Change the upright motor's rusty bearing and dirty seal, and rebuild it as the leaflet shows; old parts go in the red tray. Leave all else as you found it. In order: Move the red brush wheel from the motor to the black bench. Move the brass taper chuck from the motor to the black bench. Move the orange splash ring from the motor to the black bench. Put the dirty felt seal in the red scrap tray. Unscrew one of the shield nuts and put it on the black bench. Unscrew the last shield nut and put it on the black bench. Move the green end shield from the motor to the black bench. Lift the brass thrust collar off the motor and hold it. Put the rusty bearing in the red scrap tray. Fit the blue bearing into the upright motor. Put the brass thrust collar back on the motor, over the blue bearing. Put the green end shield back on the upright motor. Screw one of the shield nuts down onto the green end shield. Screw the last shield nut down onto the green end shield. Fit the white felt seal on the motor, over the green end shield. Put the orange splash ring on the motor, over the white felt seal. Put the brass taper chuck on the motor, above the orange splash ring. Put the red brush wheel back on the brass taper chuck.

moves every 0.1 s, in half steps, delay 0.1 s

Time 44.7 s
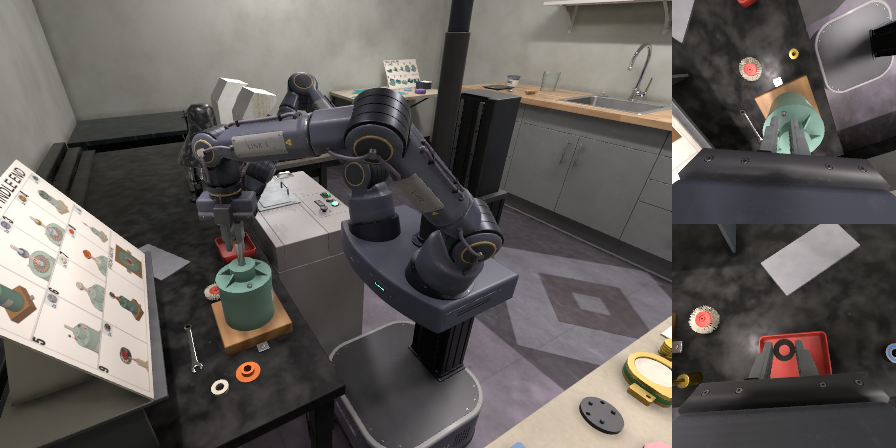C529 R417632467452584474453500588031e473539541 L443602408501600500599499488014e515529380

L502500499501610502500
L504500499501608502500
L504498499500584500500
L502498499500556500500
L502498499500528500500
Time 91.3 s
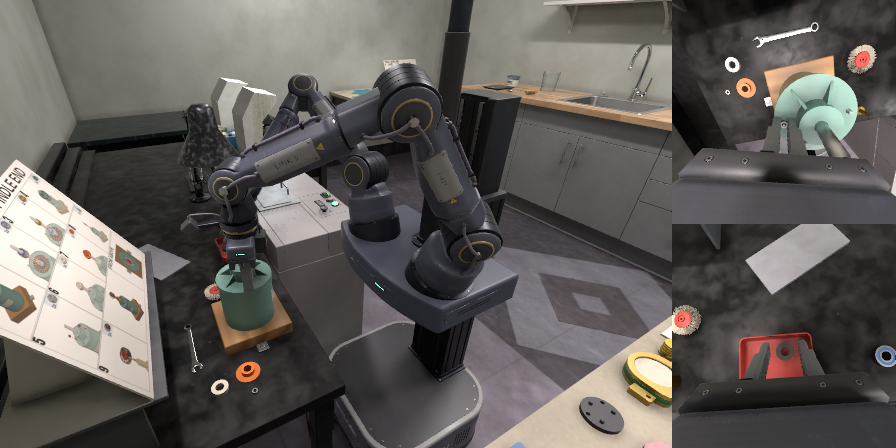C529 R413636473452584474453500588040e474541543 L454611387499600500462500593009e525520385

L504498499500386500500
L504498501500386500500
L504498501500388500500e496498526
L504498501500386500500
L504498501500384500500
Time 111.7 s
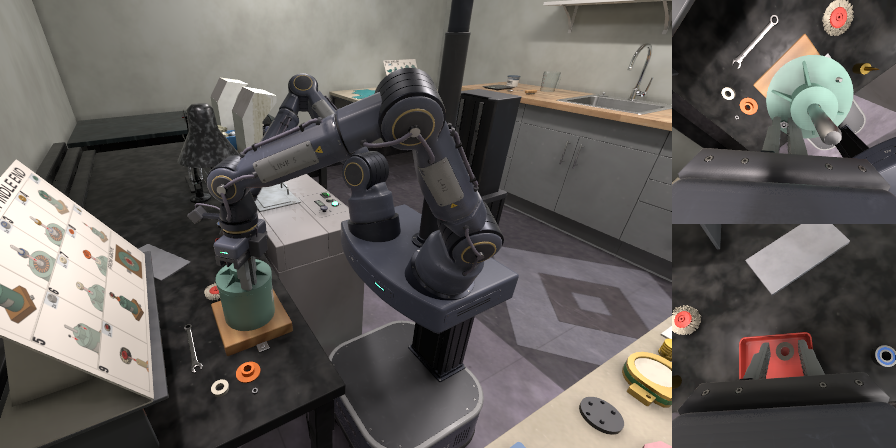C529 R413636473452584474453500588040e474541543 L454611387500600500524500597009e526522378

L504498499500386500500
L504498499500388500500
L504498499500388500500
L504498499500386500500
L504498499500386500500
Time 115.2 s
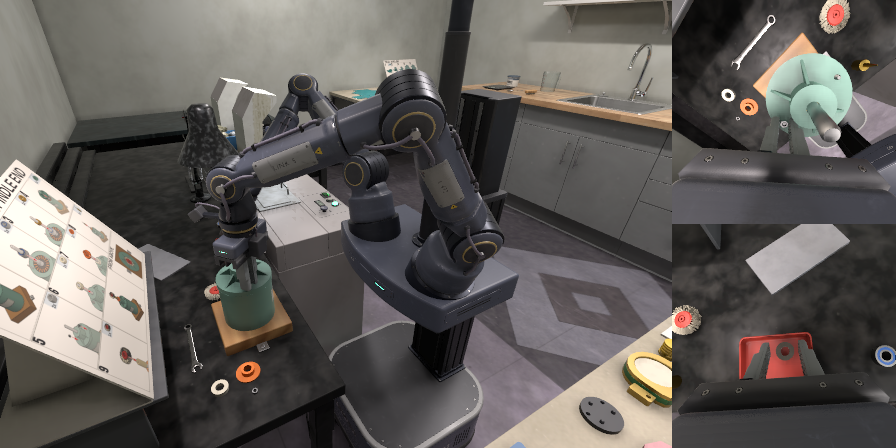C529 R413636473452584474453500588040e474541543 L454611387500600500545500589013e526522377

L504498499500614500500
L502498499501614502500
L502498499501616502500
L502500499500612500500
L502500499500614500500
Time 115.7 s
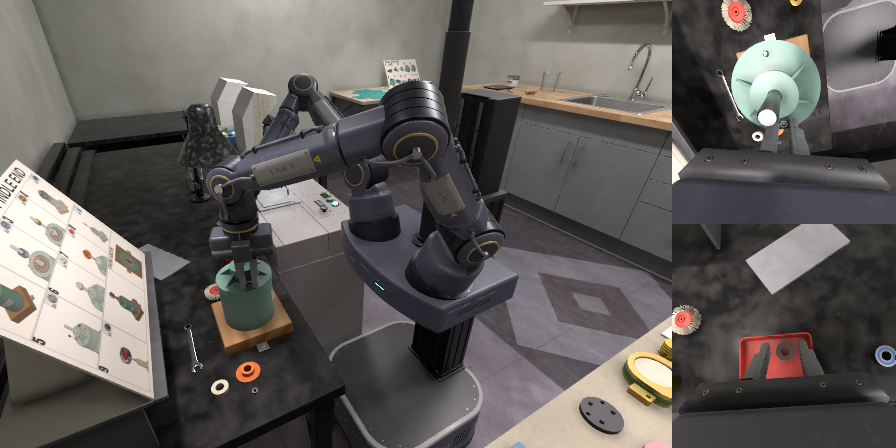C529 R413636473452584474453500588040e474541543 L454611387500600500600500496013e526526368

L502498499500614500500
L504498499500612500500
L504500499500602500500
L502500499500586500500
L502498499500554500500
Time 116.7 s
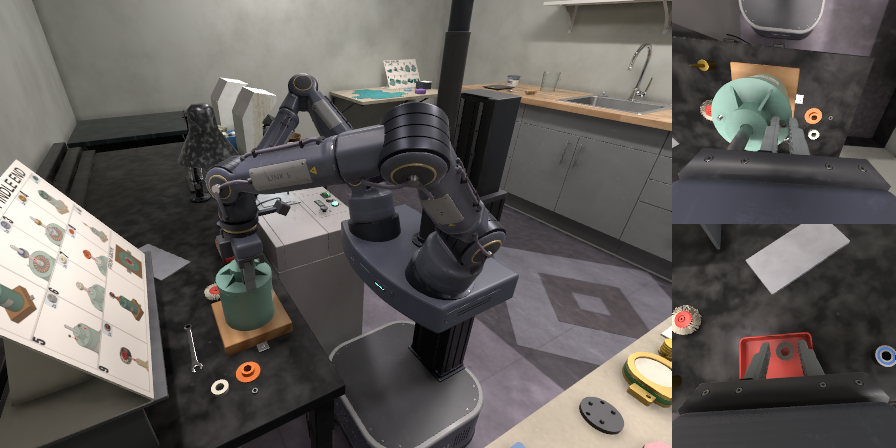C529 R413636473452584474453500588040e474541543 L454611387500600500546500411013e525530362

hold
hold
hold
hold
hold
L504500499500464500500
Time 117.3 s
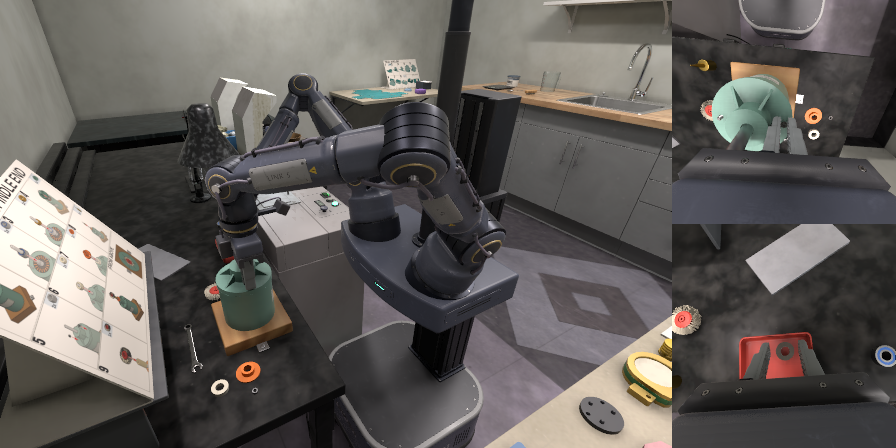C529 R413636473452584474453500588040e474541543 L454611387500600500547500411009e525530362

L504500499500426500500
L504500499500404500500
L504500499500392500500
L504500499500388500500
L504500499500386500500
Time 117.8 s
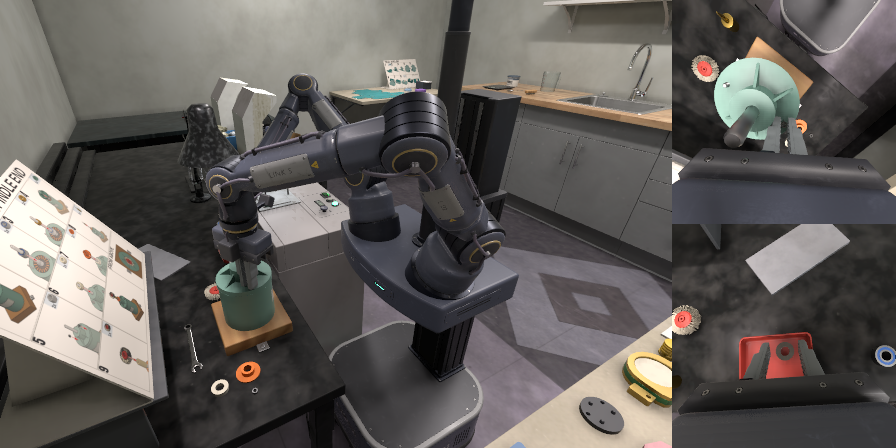C529 R413636473452584474453500588040e474541543 L454610387500600500591500457009e526527366

L504500499500384500500
L504500499500388500500
L504500499499386498500
L504500499499386498500
L504500499500386500500
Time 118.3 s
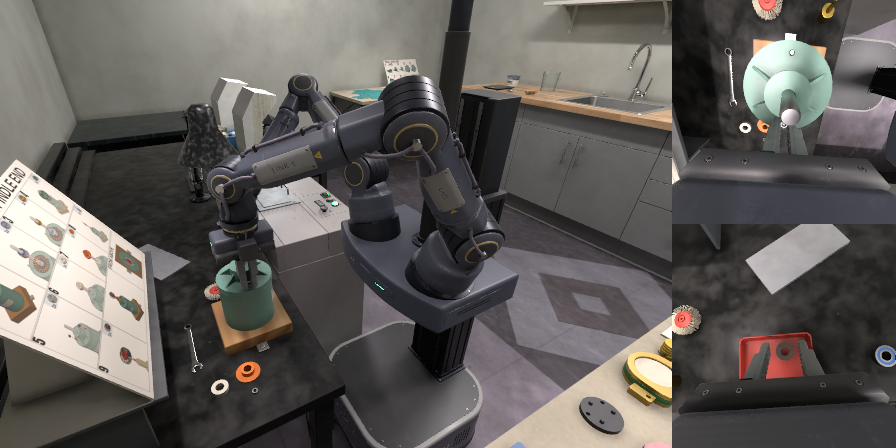C529 R413636473452584474453500588040e474541543 L454610387500600500583500556009e526523373

L504500499500386500500
L504500499500388500500
L504500499500386500500
L504500499499388498500
L504500499499386498500
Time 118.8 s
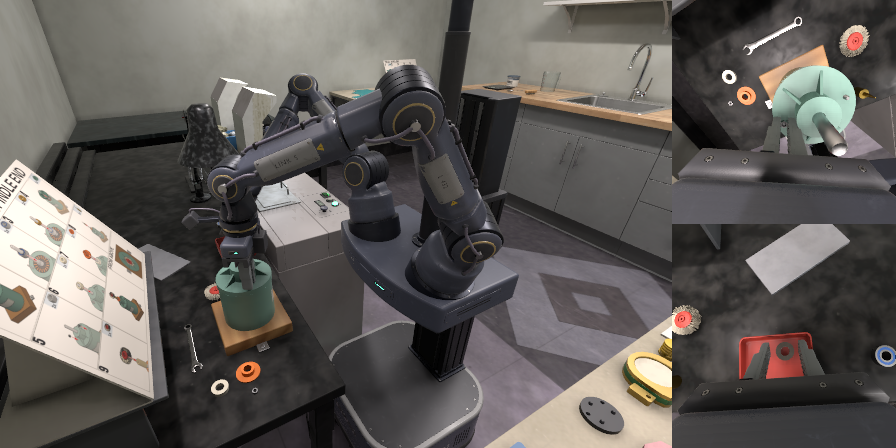C529 R413636473452584474453500588040e474541543 L454610387499600500493500600009e526520381

L504500499500384500500
L504500499500386500500
L504500499500388500500
L504500499500388500500
L504500499500386500500
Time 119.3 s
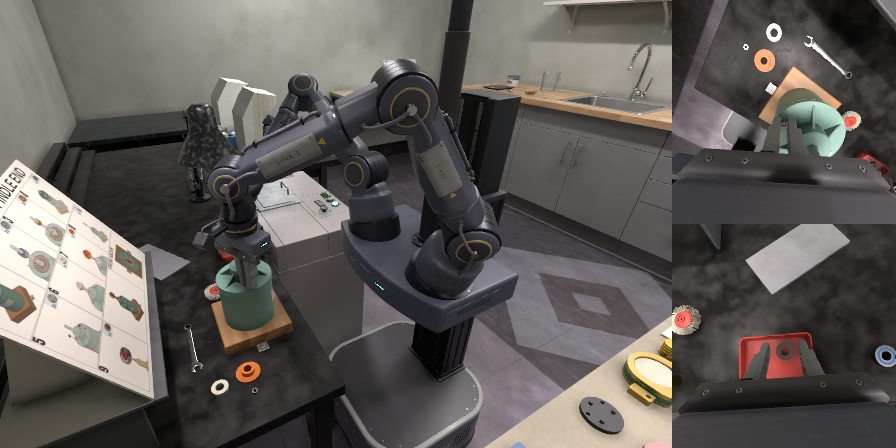C529 R413636473452584474453500588040e474541543 L454610387500600500406500534009e525518390

L504500499499386498500
L504500499499386498500
L502500499500386500500
L502500499498396501500e497500528
L502498499498412501500
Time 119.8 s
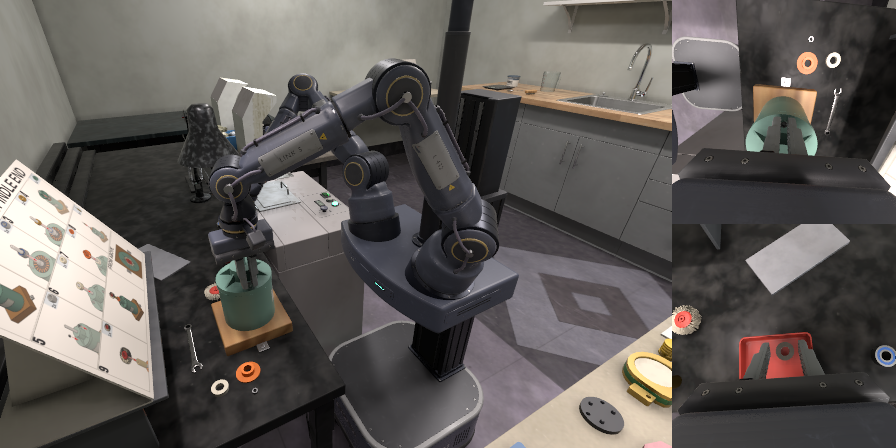C529 R413636473452584474453500588040e474541543 L454610387500600500422500437009e524518399

L502492499500446500500
L502484499
L504474499
L504466499500500500500
L502464499
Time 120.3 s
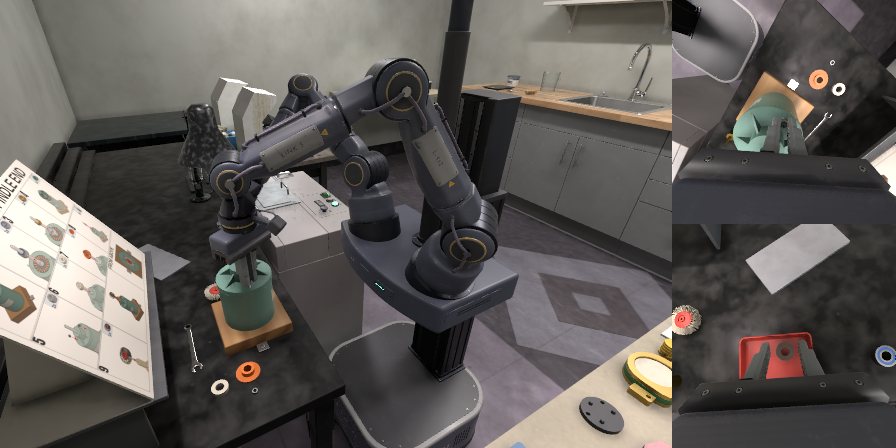C529 R413636473452584474453500588040e474541543 L454608387500600500446500416009e524517401

L502470499
L502482499
hold
hold
hold
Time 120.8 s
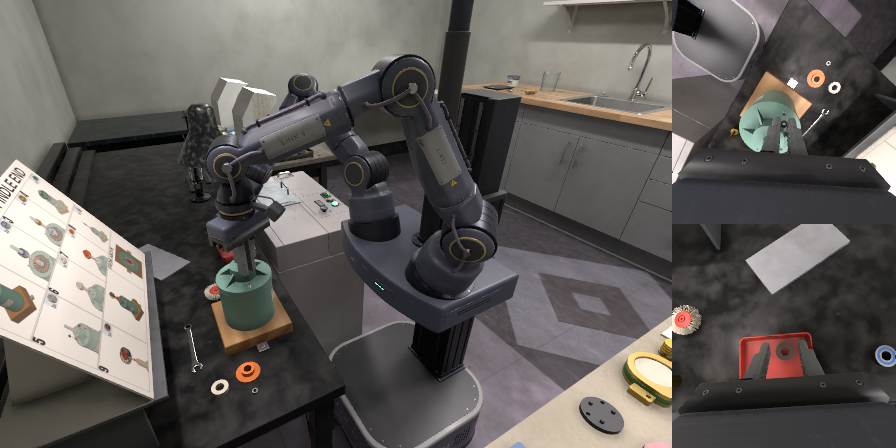C529 R413636473452584474453500588040e474541543 L454602387501600500446500416009e526516401

L504502484501502502500
L504508468501508502500
L506518453500518500500
L506528445500528500500
L507534440500534500500
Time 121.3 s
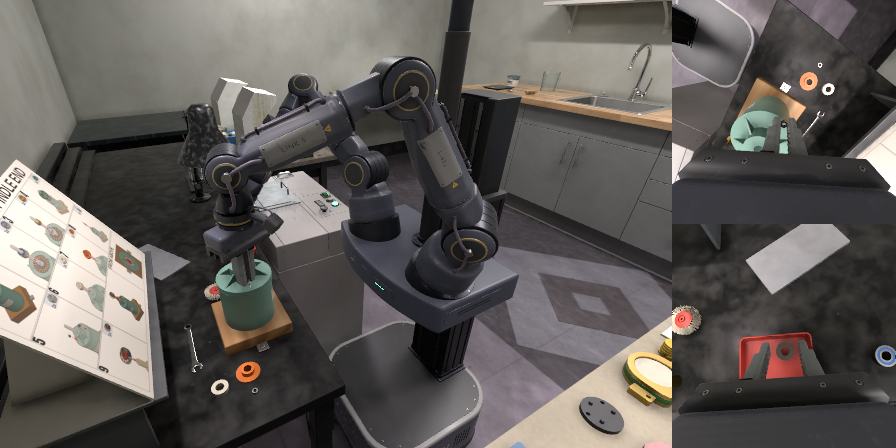C529 R413636473452584474453500588040e474541543 L454605378500600500436500423009e525517396

L508534444500534500500
L507536447500536500500
L505534449501536502500
L505534449499536502500
L506534453500534500500
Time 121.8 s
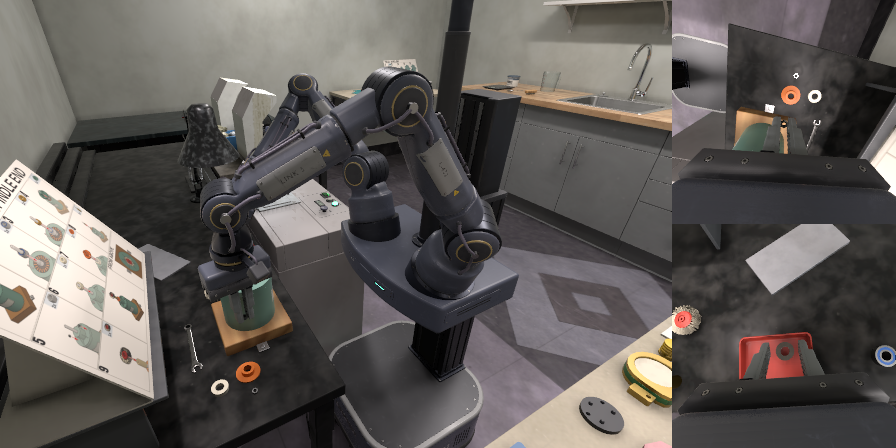C529 R413636473452584474453500588040e474541543 L456614365500600500417500445009e523520388

L507534455500534500500
L505536455500536500500
L505542455500538500500
L505544457501536502500
L506548459501534502500
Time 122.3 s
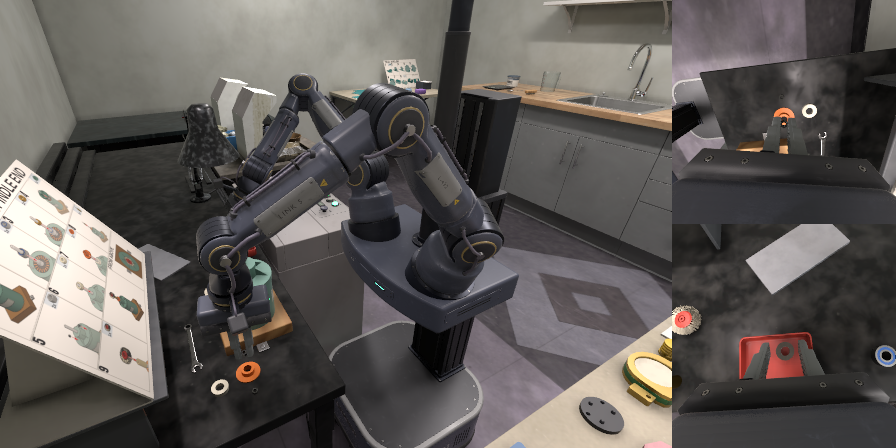C529 R413636473452584474453500588040e474541543 L457625354501600500403501475009e519525379

L507556463500534500500
L503558472498532501500
L503562479498528501500
L503556489501516502500
L503544497
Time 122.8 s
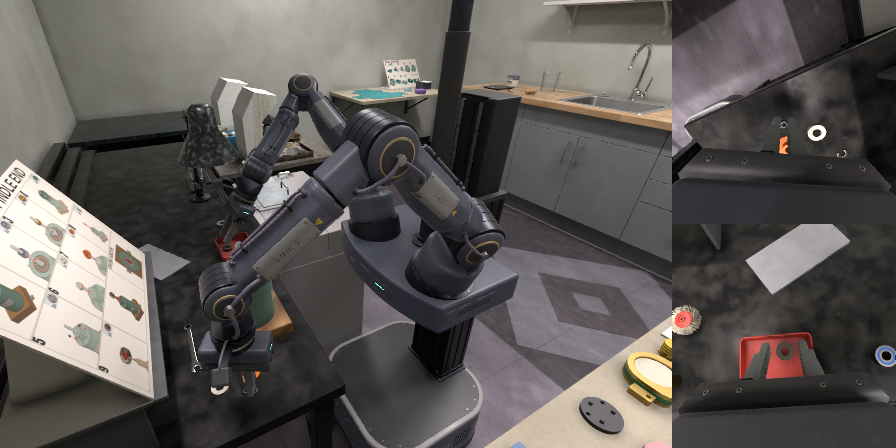C529 R413636473452584474453500588040e474541543 L457640346500600500400501503009e515533371

L502530501500500500500
L502522499
hold
L502502499
hold
hold
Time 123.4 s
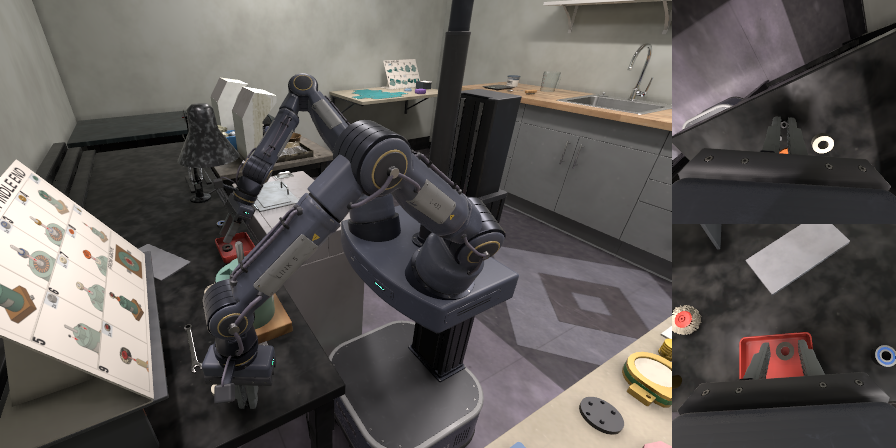C529 R413636473452584474453500588040e474541543 L457646346500600500400500504009e512537369

L502502499500500500514
L502502499500500500513
hold
hold
hold
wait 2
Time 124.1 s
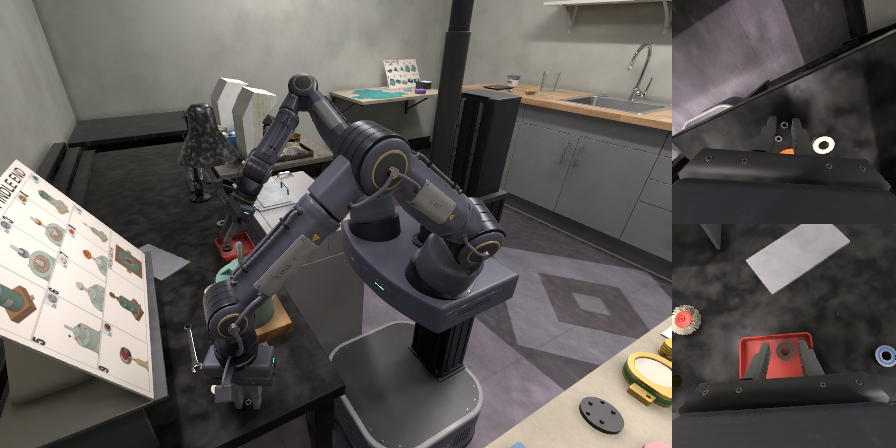C529 R413636473452584474453500588040e474541543 L458646346500600500400500504022e512537369

hold
L501478502
L500454506500502500540
L498426515500512500540
L498410525500524500540
L496400534500532500540
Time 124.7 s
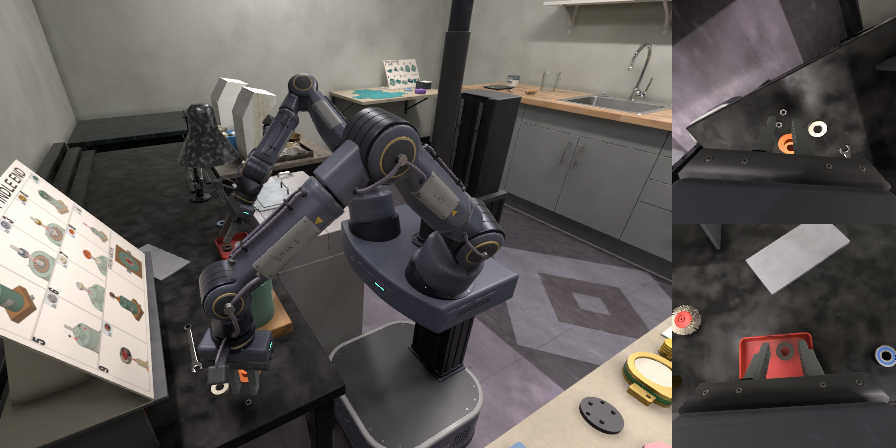C529 R413636473452584474453500588040e474541543 L457636348500600500400500510022e515533371

L496404540500536500540
L495410543500536500540
L495414545500536500540
L495418545500538500540
L494422547502538499534
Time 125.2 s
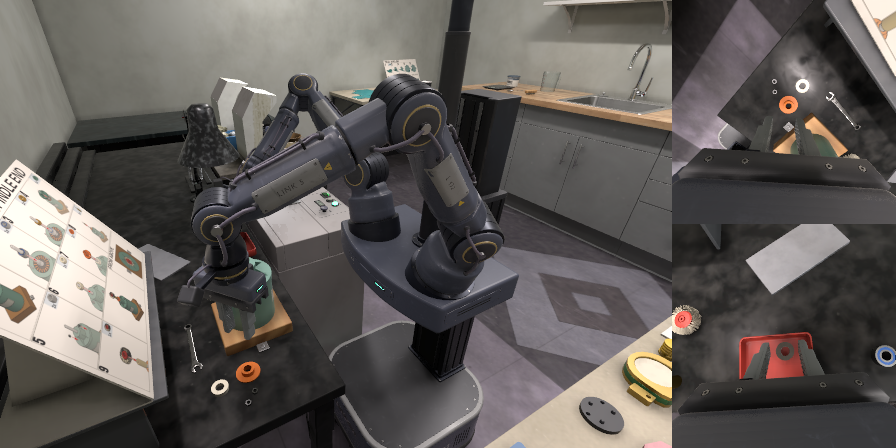C529 R413636473452584474453500588040e474541543 L455611359500600500409500542039e525523376

L493424553502538499500
L494428555500536500500
L493430562500536500500
L491434567500536500500
L489442575500536500500
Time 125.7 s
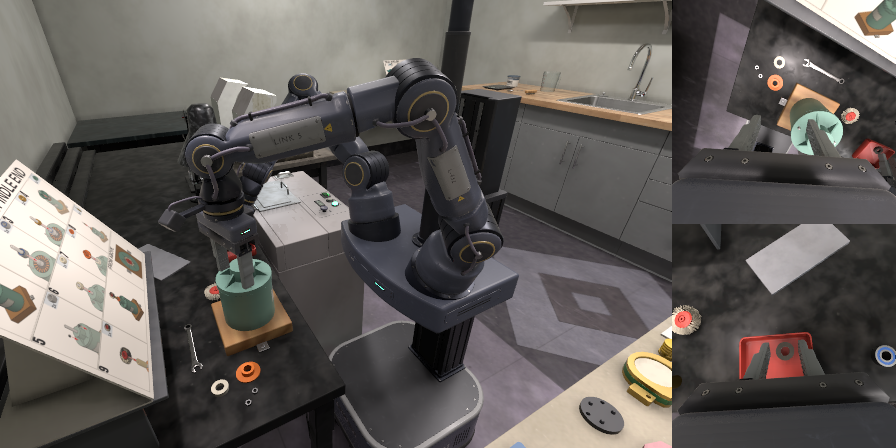C529 R413636473452584474453500588040e474541543 L453592374500600500429500570066e529518381

L489456584500536500500
L490482587500534500500
L492510579500528500500
L495542553500516500500
L499562527502506499500
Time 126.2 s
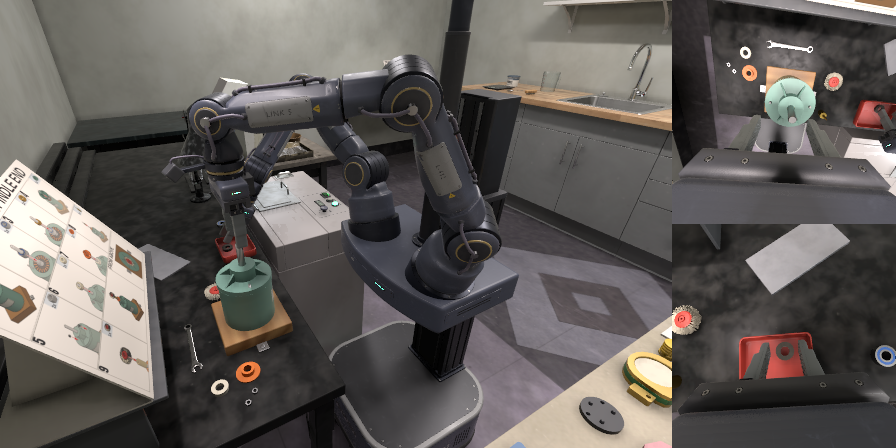C529 R413636473452584474453500588040e474541543 L449587395500600500452500588066e527518388

L501572510502502499500
L501572502
L501558498
L503548497
L504534499
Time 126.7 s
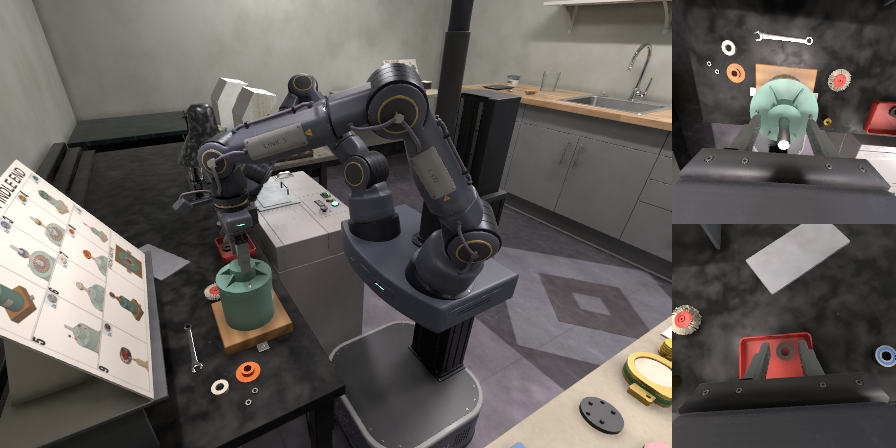C529 R413636473452584474453500588040e474541543 L448604397501600500454500589066e522520388

L504526499
L502514499
L502504499
hold
L504498499500500500460
L502498499500500500460
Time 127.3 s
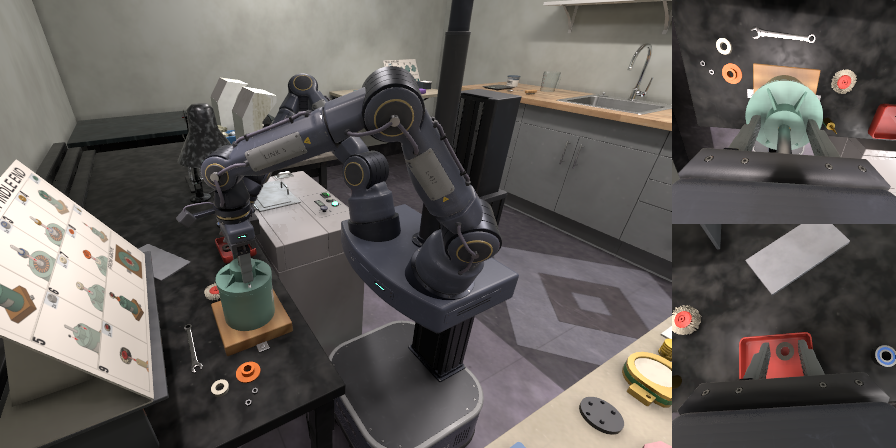C529 R413636473452584474453500588040e474541543 L449609397500600500453500589066e521522388

L502498499500500500460
hold
L504500499501500502460
L504500499500500500490
L504500499500500500490
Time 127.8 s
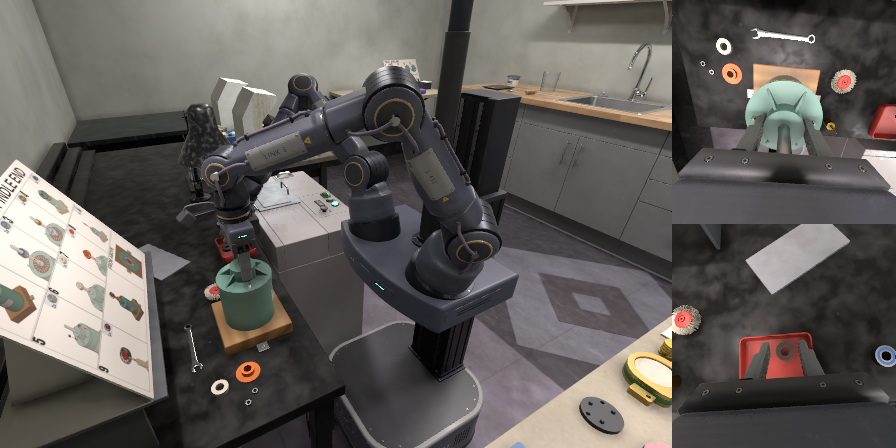C529 R413636473452584474453500588040e474541543 L449609397500600500453500589054e521521388

L502500499500500500490
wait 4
L502488499
L502476499
L502460499
L502448499
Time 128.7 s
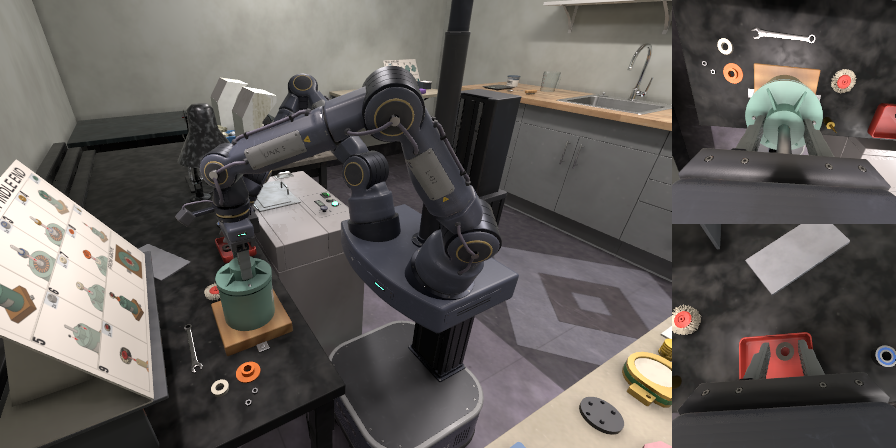C529 R413636473452584474453500588040e474541543 L448607397501600500453500589054e521521388

L502434499
L502426499
L504426499
L504430499
L502444499
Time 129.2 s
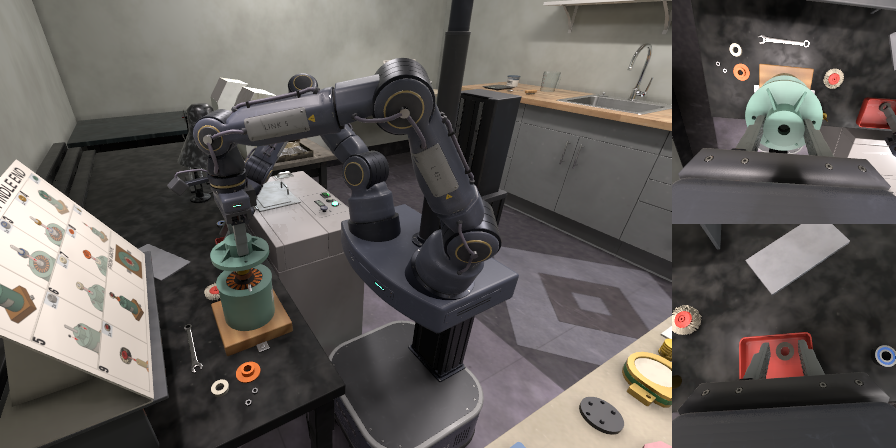C529 R413636473452584474453500588040e474541543 L449591397501600500454500589054e525518389

L502460499
L502478499
hold
hold
hold
